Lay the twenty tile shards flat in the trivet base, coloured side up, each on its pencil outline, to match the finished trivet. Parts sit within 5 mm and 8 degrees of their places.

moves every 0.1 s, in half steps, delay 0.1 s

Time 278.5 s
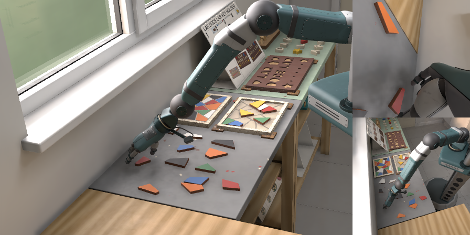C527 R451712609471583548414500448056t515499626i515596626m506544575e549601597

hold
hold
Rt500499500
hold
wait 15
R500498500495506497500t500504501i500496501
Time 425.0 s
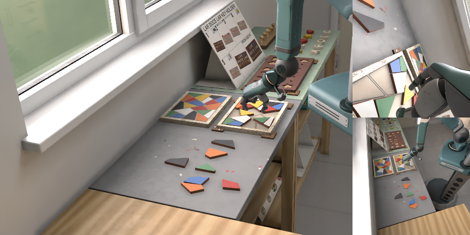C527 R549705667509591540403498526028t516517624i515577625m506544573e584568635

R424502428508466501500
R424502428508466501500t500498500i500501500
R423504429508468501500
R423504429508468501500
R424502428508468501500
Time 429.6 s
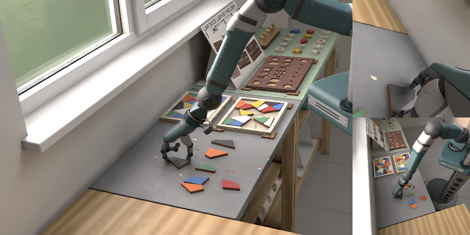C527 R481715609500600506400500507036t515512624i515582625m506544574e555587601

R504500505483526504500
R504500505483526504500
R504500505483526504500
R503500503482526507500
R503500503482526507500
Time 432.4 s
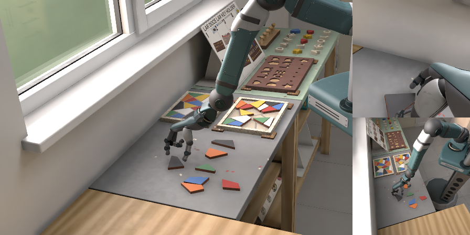C527 R480711608473590467423500564037t515511624i515583625m506544574e556586603

Rt500480499i500519498
Rt500485498
hold
hold
hold
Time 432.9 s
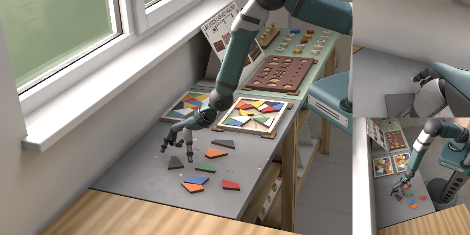C527 R480711608473590467423500564071t515488623i515605624m506544574e556586603

R500500500506494498500t500505502i500490502
R499500498509488495500t500515501i500483499
R496500495513484491500t500513501i500484497
R495500494516478488500t500511500i500488490
R495502494518476487500i501489484
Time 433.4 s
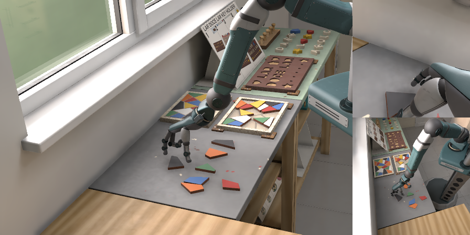C527 R479712608480594472417500556050t515501626i515588623m506544574e556586603

R496502495519474489500t500502497i500496492
R496502495519472491500t500505494i500497493
R496504493519472491500t501510487i500499497
R496504493519472491500t501513488i500498499
R498504494519472494500t501514498i502490496m500500498
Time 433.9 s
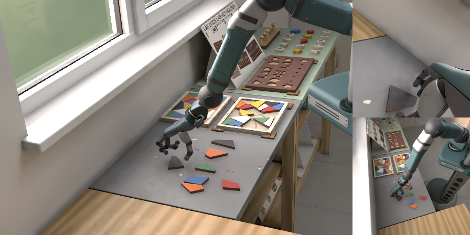C527 R479713607495599486406500533035t516511617i516579609m506544574e555586601

R498506494519472497500t499499500i500499499m500500501
R498506494519472497500t499500496i500501500m500500501
R498506494519472497500t499497492i499505500
R499508493519472497500
R499508493518474500500t500499496
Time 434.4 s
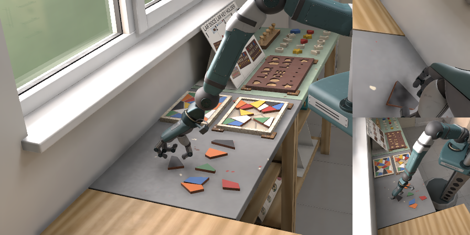C527 R478714606500600505400500507029t515517609i516578608m506544575e554587600

R498506494517474501500
R499506496516478500500
R499506496511484501500
hold
hold
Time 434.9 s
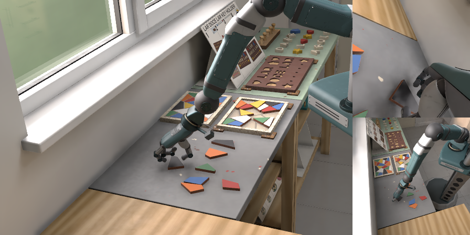C527 R478716605498598518401500488030t516516607i516578607m506544575e554589598

R503500500500500500500
hold
R500500500
R498504501501498502500
R498508501503498500500
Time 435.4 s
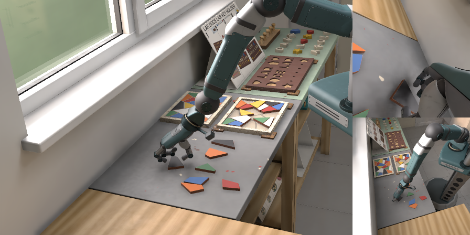C527 R478716605497598518401500487030t516516607i516578607m506544575e553589598

R498508501
R500508500
R500508500
R500506500
R500504500
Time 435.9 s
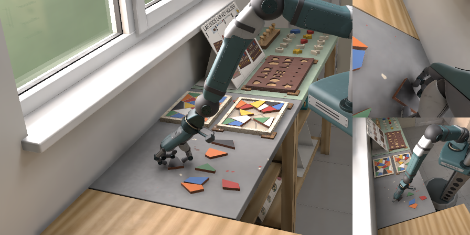C527 R478719605497598519401500486030t516516607i516578607m506544575e553591598

R500504500
hold
R500502500
R501502502
R501504502
R500500500500500500500
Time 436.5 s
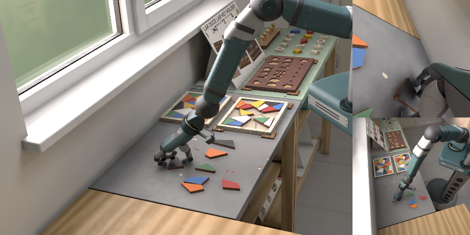C527 R478720605497598519401500486030t516516607i516578607m506544575e552592598

Ri500500501
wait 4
Rt500501499i500499500
Rt501505499i501495500
hold
R503500500t501505500i501495500
Ri500495500
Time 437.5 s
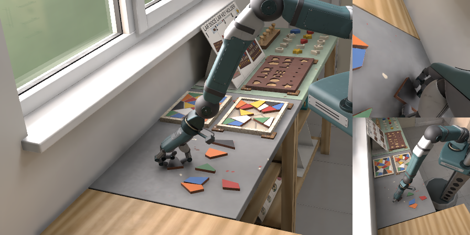C527 R478720605497598519401500486024t516520606i517574607m506544575e552592598

R500500500i500495500
Rt500499500i500499500m500500499
Rt500500499i500499499m500500497
hold
Rt500504499i500497499m500500497
Rm500500497
R500500500t500503500m500500497
Rm500500497
Rm500500497
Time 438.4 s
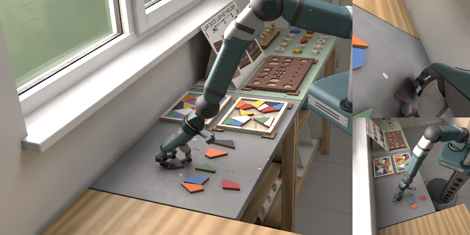C527 R478720605497598519401500486021t516521606i517571607m506544569e552592598

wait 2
R500498500
R501496502
R501494502
R500494500
hold
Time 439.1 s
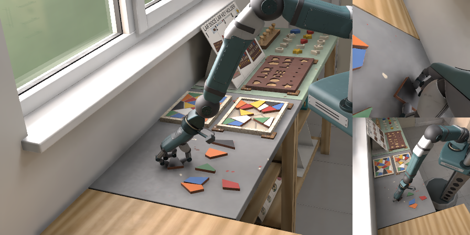C527 R478719605497598519401500486021t516522606i517572607m506544567e553591598

hold
hold
R500492500
R501486502
R505480503
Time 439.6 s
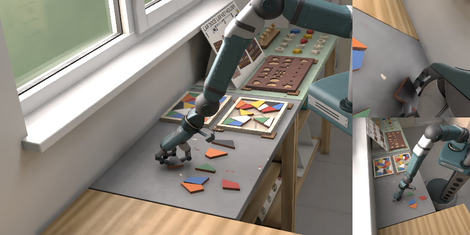C527 R478718605497598519401500486021t516522606i517572607m506544567e553591598

R508478506
R515480511500502500500
R521484519500504500500
R528490523500504500500
R534492526502504499500
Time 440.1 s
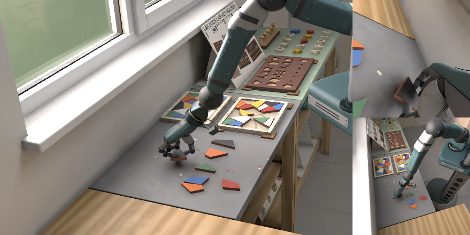C527 R482713608497598520401500488021t516522606i517572607m506544567e555585599

R540494531502506499500
R541494536500506500500
R544496536502508499500
R546498537502508499500
R547496539502508499500
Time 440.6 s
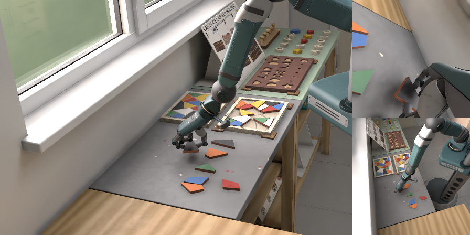C527 R493712617499598520400500494021t516522606i517572607m506544567e559580604

R548498540502508499500
R547498539503508500500
R547498539503508500500
R548498540502510499500
R548500540500510500500
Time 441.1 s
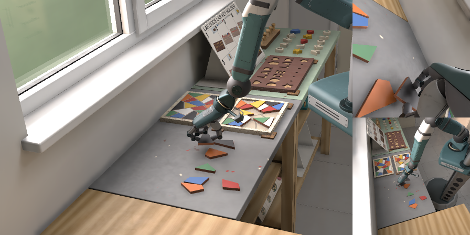C527 R506711627501598522400500502021t516522606i517572607m506544567e563576610

R548500540500510500500
R550500539502510499500
R550500539502510499500
R549498542502512499500
R549498542502512499500
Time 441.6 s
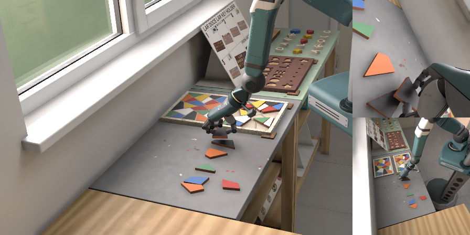C527 R519711637503597522401500512021t516522606i517572607m506544567e567574616

R548500540502512499500
R548500540502512499500
R548500540502512499500
R547500539502512499500
R543500537502512499500
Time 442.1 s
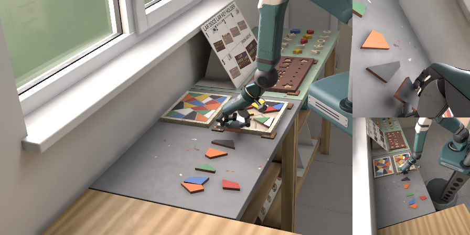C527 R532711647506597523403501523021t516522606i517572607m506544567e572572624

R539500533502510499500
R536500530502510499500
R534500526502510499500
R531502523502508499500
R527502522502508499500
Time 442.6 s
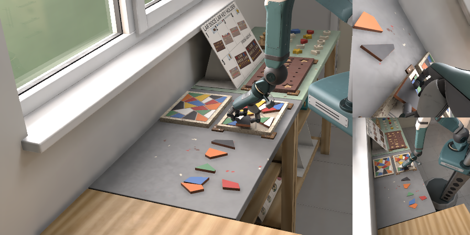C527 R542711655509597523405501532021t516522606i517572607m506544567e576572630

R523502517500506500500
R516504512500504500500
R511506509500504500500
R505504506
R503502503
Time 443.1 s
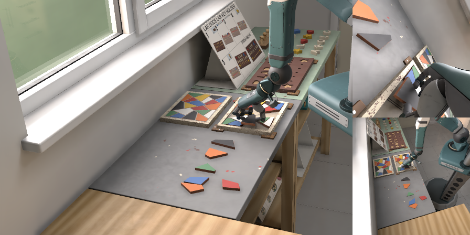C527 R546712659510597522407501536021t516522606i517572607m506544567e578573633

hold
hold
R500500500
R500504500501498502500
R500508500504498502500
R500510500503498503500
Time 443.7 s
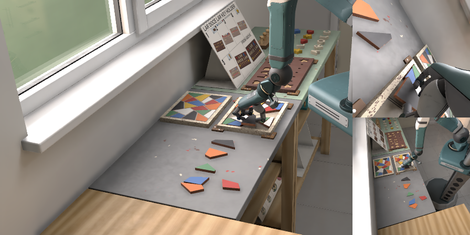C527 R546713659509597523407500536021t516522606i517572607m506544567e578573634

R498508501501500502500
R500504500
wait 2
R500500500
Rt500507497i501492498
R501502502t500508497
Rt500503499i500498499
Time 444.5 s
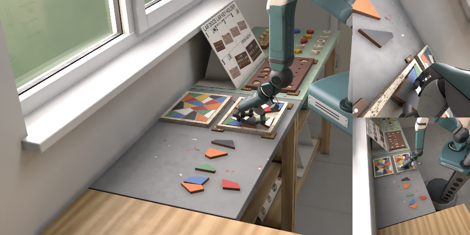C527 R546715659509597524407499536021t516522606i517571607m506544567e577575634

Rt500498500i500502500
Rt499496501i499504500
Rt499495501i499505500
hold
Rt500498500i500502500m500500501
